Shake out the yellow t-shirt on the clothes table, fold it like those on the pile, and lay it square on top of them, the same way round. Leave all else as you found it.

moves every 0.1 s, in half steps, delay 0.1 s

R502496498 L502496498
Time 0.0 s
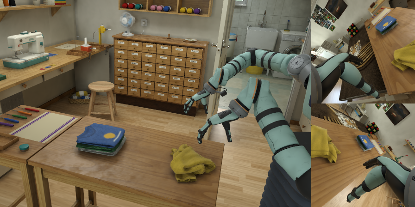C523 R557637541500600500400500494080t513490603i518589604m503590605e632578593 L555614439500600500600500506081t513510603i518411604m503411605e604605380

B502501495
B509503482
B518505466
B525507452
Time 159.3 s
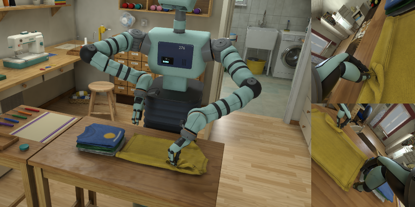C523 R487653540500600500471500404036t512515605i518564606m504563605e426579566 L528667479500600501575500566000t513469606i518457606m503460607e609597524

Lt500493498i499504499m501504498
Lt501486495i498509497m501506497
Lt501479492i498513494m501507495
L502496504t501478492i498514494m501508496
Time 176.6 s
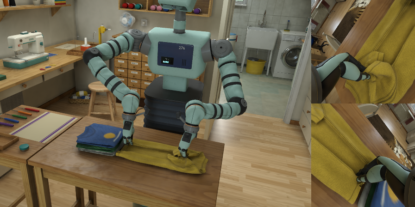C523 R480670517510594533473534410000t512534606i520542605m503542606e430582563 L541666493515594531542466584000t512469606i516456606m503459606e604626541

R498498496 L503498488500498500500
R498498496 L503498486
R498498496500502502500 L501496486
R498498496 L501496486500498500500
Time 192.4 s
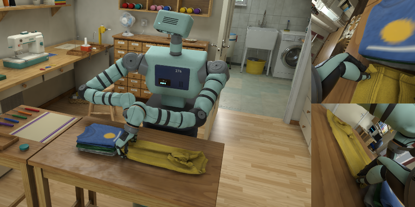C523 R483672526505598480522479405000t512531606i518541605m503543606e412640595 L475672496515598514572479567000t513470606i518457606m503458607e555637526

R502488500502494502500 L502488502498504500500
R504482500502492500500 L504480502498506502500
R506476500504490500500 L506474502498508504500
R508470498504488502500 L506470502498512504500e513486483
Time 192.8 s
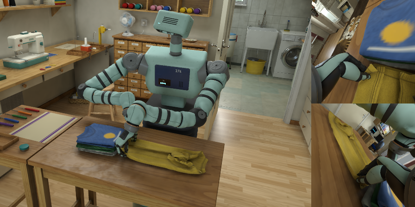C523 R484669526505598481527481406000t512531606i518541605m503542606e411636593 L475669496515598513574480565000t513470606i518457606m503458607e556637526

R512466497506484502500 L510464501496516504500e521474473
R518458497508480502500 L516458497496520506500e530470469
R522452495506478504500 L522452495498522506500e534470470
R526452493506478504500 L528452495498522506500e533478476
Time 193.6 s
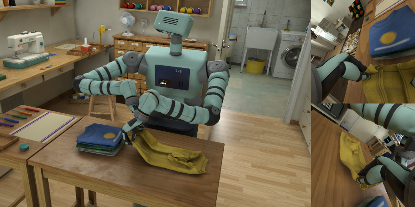C523 R492652523504600492555491417000t512531606i518541605m503542606e412620576 L484652494508600503591491539000t513470606i518457606m503458607e571629516

R537466490508478504500 L537466490500524508500
R541470490506478504500 L539470490498524508500
R543474490506476504500 L541474490498524508500
R543476488506476506500 L545476490500524506500
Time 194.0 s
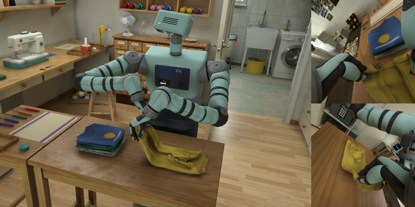C523 R500646521501600498569497428000t512531606i518541605m503542606e417615565 L491646491502600501597498522000t513469606i518457606m503458607e579629514

R545480488506476506500 L547480488500522506500
R549484488504478504500 L547484488500522506500
R549484486502478504500 L549484488500522506500
R545488488502480504500 L547486488502520506500
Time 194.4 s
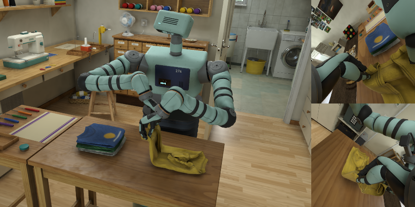C523 R510642518497600501581503441000t512532606i518541605m503542605e427611556 L501642488497600500600503505000t513469606i518457606m503458607e587629514

R543490490504482504500 L543492488502518504500
R536492492502486502500 L535494490500514502500
R528494493500490500500 L528494493500512502500
R520496497500492500500 L520494497500508502500
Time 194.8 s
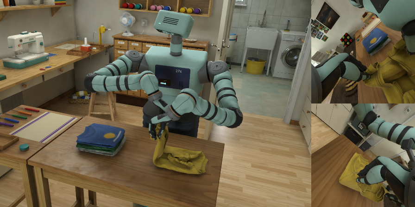C523 R519641515494600503588507452000t512532606i518541605m503542605e434610550 L510641485494600501600506492000t513469606i518457606m503458607e593629514

R514496499500494502500 L514496499500506500500
L508496500
hold
R500498502
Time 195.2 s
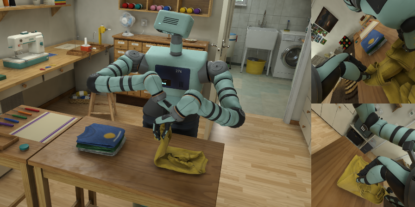C523 R521641514493600503589508455000t512532606i518541605m503542605e436609549 L513640485494600501599506489000t513469606i518457606m503458607e594629514

hold
L500498502
hold
L498498502
hold
R498496504
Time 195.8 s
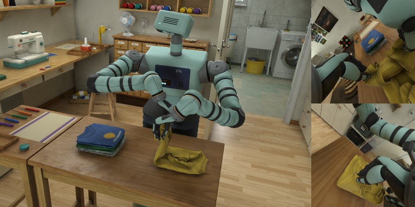C523 R521641514493600503589508455000t512532606i518541605m503542605e436609549 L512641485494600501599506489000t513469606i518457606m503458607e594629514

hold
hold
hold
R506498500502498500500 L506498500500502502500
R514498499502496502500 L512498497500504504500
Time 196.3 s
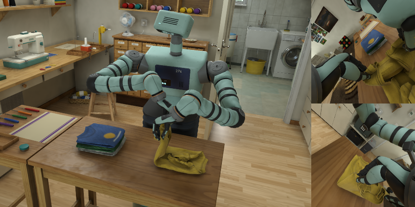C523 R521641515493600503589508455000t512532606i518541605m503542605e437609548 L512641485494600501599507488000t513469606i518457606m503458607e594629514

R524500495502492504500 L522500493502508506500
R532502494502490506500 L530502492502510506500
R542504492502488508500 L539504488502514508500e514514509
R546506492504484508500 L547506484501516510500
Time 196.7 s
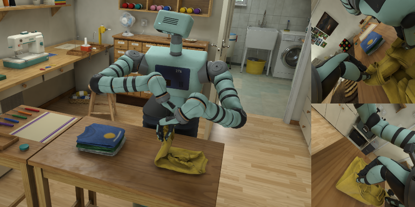C523 R527642513489599504591512461000t512532606i518541605m503542605e445608544 L518641483489599503598511482000t513469606i518457606m503459607e597631516

R549508490503482510500 L549510485501518512500
R551510491503482510500 L547512484503518512500
R549514490503482510500 L545514486503518512500
R544516492501482512500 L543516486503518512500
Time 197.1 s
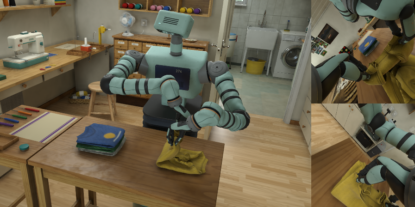C523 R538644510480598506595520475000t512532606i518541605m503542605e459607540 L528644479480598507593521469000t513470606i518457606m503459607e602633518

R542520494499482512500 L541520486505518510500
R540522492499482512500 L539524488505518510500
R538526492501482512500 L537528488505518510500
R538530494501482512500 L537530488505518510500
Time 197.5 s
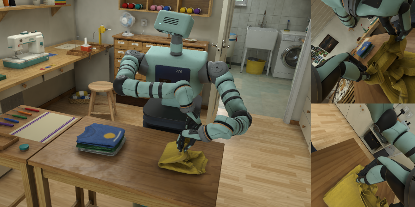C523 R547650508470595504595530488000t512532606i518541605m503542605e474607538 L537650476472595514585531458000t513470606i518457606m503459607e603633518

R534532496499484510500 L533532490503518510500
R530532496498486508500 L528534491504514508500
R524532497498488508500 L522530493504512504500
R518528499500490506500e544498508 L518526497502510502500
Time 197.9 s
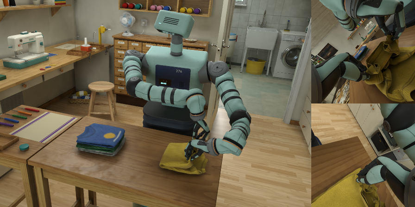C523 R554657506462593501593538500000t512532606i518541605m503542605e487609540 L545658473467592521577539449000t513470606i518457606m503459607e600632517

R512520499500494504500e530492506 L512520499502506502500
R508512500498496502500e520496503 L508512500
R504504502 L502504502500502500500
L500496502
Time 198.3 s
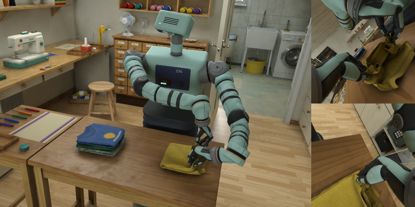C523 R557662506459591499591541504000t512532606i518541605m503542605e492607541 L547662472466591524574541447000t513470606i518457606m503459607e599632516

hold
hold
hold
hold
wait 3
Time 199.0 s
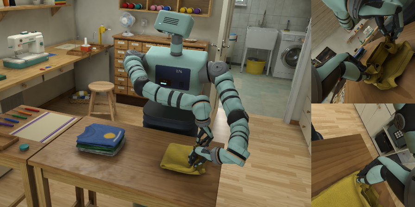C523 R557662505460591499591540504000t512532606i518541605m503542605e492607541 L547662472467591524574541446000t513470606i518457606m503459607e598631516

R498506504 L500504504
R500516504e506502502 L500512504498500498500
R500518504e508498502 L500516502
R500514504498502500500e508500500 L500514502
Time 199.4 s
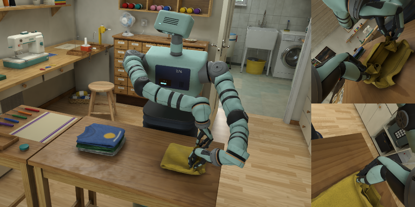C523 R557665506460591499591541504000t512532606i518541605m503542605e492607541 L547665472467591524574540446000t513470606i518457606m503459607e598632516

R500506504
R500500504500500500500
hold
hold
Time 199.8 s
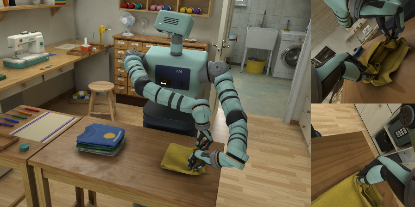C523 R558667506459591499591541503000t512532606i518541605m503542605e493607541 L547666472467592524574540446000t513470606i518457606m503459607e597632516

Rt502518494 L500498502500498500500t501480493i498511496
R500494504t502509496i500497498m500502499e506494500 L500498500t500489496i499503498m500500498
Rt501493499i501515502m500515501e506488500 L500496500t500506499i500488501m500486500
R500492504t501482499i500524501m500520500 L500492500500500500500t500517499i501478500m500478499
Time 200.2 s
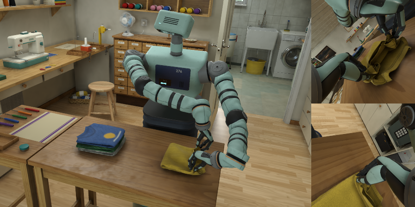C523 R558666506459591499591541503000t512531605i518542606m503546605e493606541 L548666471467591524574540447002t513469605i518454606m503455606e597631516

R502492508t501479499i500525499m500521500e506490498 L500492498t500520499i500480499
R503492510t500485500i499516498e504486498 L498492496t500515499i500486499m500486499
R503490512500502498500e500486498 L498490494498498498500t500506499
R503490516500504496500t500498500i500502500e494488498 L497488490498496496500
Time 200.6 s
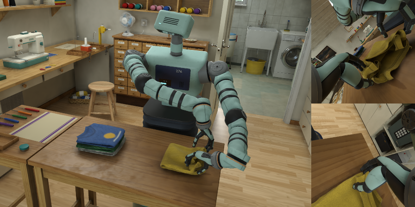C523 R559665507460592499591540503042t512512605i517567606m503566605e493603540 L548666469467592523575540447041t513488604i518434605m503434605e595630515

R507486518500506494500 L497486488496494496500
R507484520499508490500 L497484486494492492500
R507478516499512484500 L501478488491486488500
R507472512499516480500 L502470492489482483500
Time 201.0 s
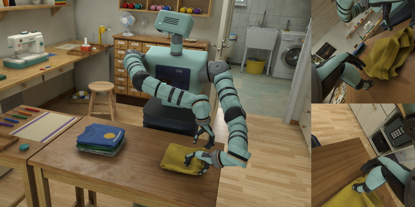C523 R561662511467594501594533496042t512512604i518567606m503567605e488600539 L547663465472594517581533451042t513488604i518433605m503433605e596627514

R508466502499520476500 L506464498487480479500
R506462492497522474500 L512460507487478475500
R505464484495522472500 L517464517489478475500
R503470476495522474500 L519470523491480478500
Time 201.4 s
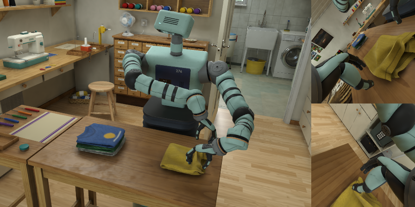C523 R563655509486599502597514480042t512512604i518567606m503567605e479598538 L551655466488599505592513463042t513488604i518433605m503433605e607628517

R503478472495516478500 L519478525493484480500
R501486474495510482500 L517484525495488484500
R499492486497506490500 L509492516497494490500
R498496498498502496500 L502494506
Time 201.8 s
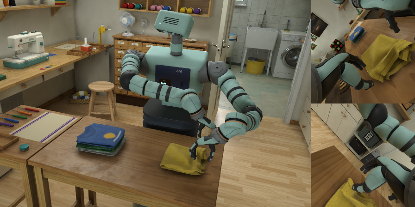C523 R565652504499600500596501471042t512512604i518567606m503567605e475600538 L554653470500600500596500472042t513488604i518433605m503433605e615627519

hold
hold
R500504502500500502500 L500504506502502502500
R500512500 L500512508502502504500
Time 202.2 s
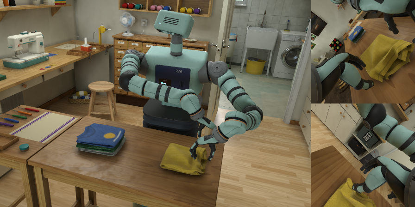C523 R565653503499600500596501471042t512512604i518567606m503567605e476601538 L555653470500600500596500471042t513488604i518433605m503433605e615628519

R498524498502500504500 L502524508502500506500
R496534496502500506500 L501532510502500506500
R498538498502500508500 L499538510502502508500
R498538500502500508500 L497538510504502508500
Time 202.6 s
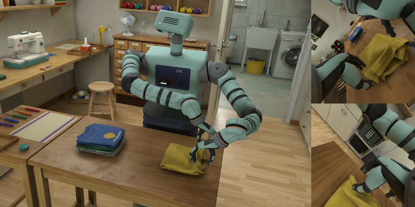C523 R564661502495600502596505471042t512512604i518567606m503567605e479605538 L555661472494600502595506471042t513488604i518433605m503433605e615633522

R498536500502500506500 L500538508504500506500e487532511
R498534500500500506500 L500536506502500504500
R496528500 L500528504500500504500
R498518502500500502500 L498518504
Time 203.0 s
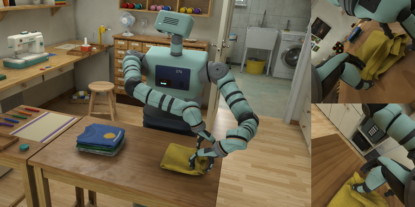C523 R564669502491600502595510471042t512512604i518567606m503567605e482609539 L555669472490599504595511470042t513488604i518433605m503433605e614639524

R498510502 L498510504
R498506502 L500506504
R498504502t500501500 L500504502
R498502504 L498502502m501500500
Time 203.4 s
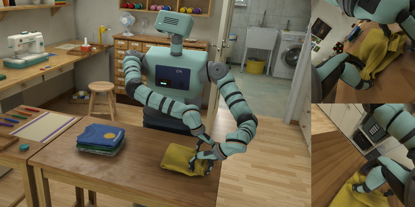C523 R564671501490599503595510471042t512512604i518567606m503567605e482610539 L555671473490599503595511471042t513488604i518433605m503433605e613640525

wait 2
L500500502i500501500
R500498502 Lm500500501
Rt501500500
hold
Rt501501500
hold
R498498502t501504500i500496500m500497500 L500500502500500500500t500497500i500504500m500503500
R496500502t500505500i500495500m500495500 L498502504502498502500t500495500i500505500m500505500
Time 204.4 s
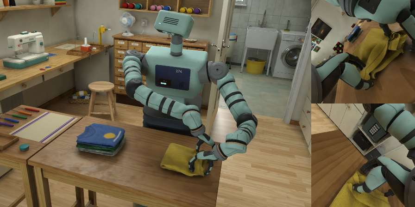C523 R564671502490599503595510471041t512512604i518566606m503566605e483610539 L555671472489599503595512471041t513488604i518434605m504434605e613640525

R494500504502502500500t500505500i500494500 L496506504502498506500i500505500m500505500
R494500504502502504500t500505500i500494500m500495500e506494500 L498506502502500506500t500496500i500505500m500505500
R494502502502500506500i500494500m500495500e512492501 L498504502502500506500t500496500i500505500m500505500
R494502502502500506500t501504500i500494500m500495500e510498501 L496504504502500506500i500506500
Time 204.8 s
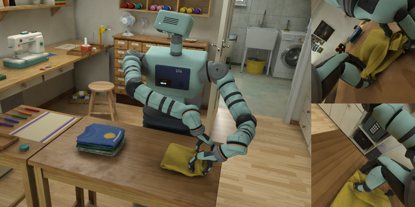C523 R563672502487599504595513471030t512517604i518558606m503560605e483609539 L554671473483599505594517471031t513483604i518439606m503439605e613641526

R496500504502500506500t501504500i500494500m500495500 L496504504502500504500t500497500i500506499m500504500
R494500504502500504500t500504500i500494500m500495500 L496504502502500502500t500497500i500506499m500504500
R494502502502500502500t500504500i500493500m500495500 L496504502502500502500i500506500m500504501
R494500502t501505500i500493500m500495500 L494504504t500496500m500504500
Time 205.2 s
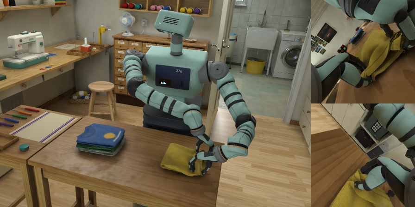C523 R562672502484599505594517471019t512520604i518551606m503554605e484608539 L553671473480598506594521471025t513480604i518444605m503443605e612642526

R492500504t501505500i500493499m500495500 L494504504i500505500m500504500
R492500504t501505500i500493499m500495500 L494504504t500496500i500507499m500505500
R494500504t500505500i500493499m500494500 L494504504t500496500i500507499
R494502504t500505500m500494499 L496504504t500496500m500504501
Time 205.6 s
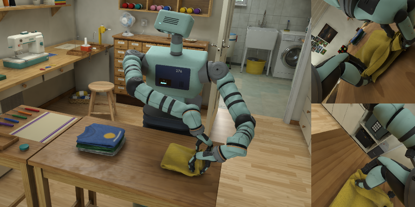C523 R561671503484599505594517471009t512524605i518544606m503549606e483608539 L551671473480598506594521472017t513478604i518449606m504448605e612642526

R494502504500500500500t500506500i500494498m501493499 L496504504t500495500i499506500m500504501
R492502502t501507499m501493499 L496504504t500494500m500504501
R492502502t501502500 L496506502t500494500i500506500m500505501
Rt501502499m500493499 L498506502t500494500i500507499m500499500
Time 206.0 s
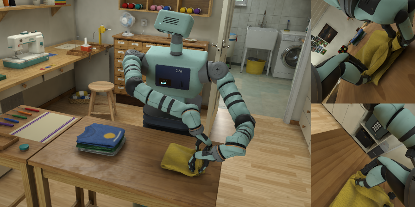C523 R560671503483598505594517471005t512525605i519541605m504545607e482608539 L551671474480598506593521472009t513474605i518453606m503452605e612642526

Rt501509498i499498499m500497498 Lt500493499i500508498m500499500
R498500502t502515496i499495498m500496497 L500504502t500491499i500506498
R498498502t502521494i498491497m500494496 Lt500493498i499506498m500502500
Lt501487496i498509497m500504499
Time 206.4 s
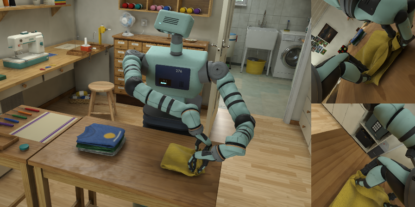C523 R560671503483598505594517471002t512528605i518541605m503544606e482608539 L551671474480598506594521472007t513472606i519455606m503451605e612642526

Lt501482493i498513495m500506498
Rt503519494i499490496m501493497 Lt502482493i499514494
hold
Lt501483494
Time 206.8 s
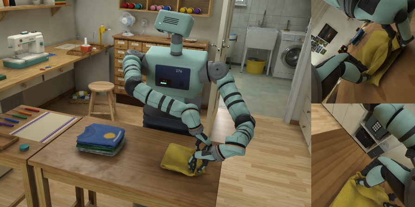C523 R560671503483598505594517471002t511527605i514540605m503543606e482608539 L551671474480598506594521472004t514471605i522457606m503452605e612642526

Lt501482494i495512495m501505498
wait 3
Lm500506498
L498502500t502484495i497511496m500504499
Lt501496498i498499499m499496500
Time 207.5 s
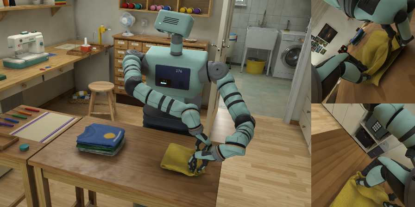C523 R560671503483598505594517471002t511527605i514540605m503543606e482608539 L551671474480598506594521472004t512471605i520457606m504453605e612642526

L500500500t500511500i500484501m499485501
L502496500500500502500t501517500i500477500
L504492500502500504500t501518500i499477498m500483501
L504492498502500504500t500510499i498482496m501487499
